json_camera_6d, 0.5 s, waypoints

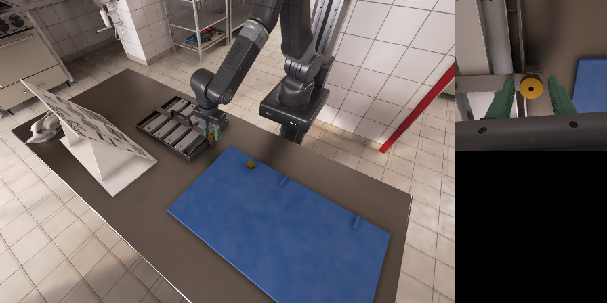R -62 -68 807, 2 63 78, 84 40 -35, 43. Base. Camera 1510, -2 -63 -78
{"arm": {"position": [-0.062, -0.068, 0.807], "rotation": [0.535, -0.664, 0.522, 0.844, 0.403, -0.353], "gripper": 0.043}, "base": [0.000, 0.000, 0.000]}

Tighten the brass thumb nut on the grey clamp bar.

{"arm": {"position": [-0.062, -0.068, 0.807], "rotation": [0.168, -0.769, 0.616, 0.985, 0.115, -0.125], "gripper": 0.036}, "base": [0.000, 0.000, 0.000]}
